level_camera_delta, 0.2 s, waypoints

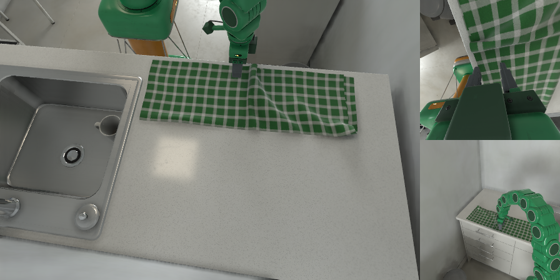R 58 615 475, 1 100 -1, -13 0 -99, 44. Camera 1564, -4 93 35, 100 5 0

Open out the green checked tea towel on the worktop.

R499522499
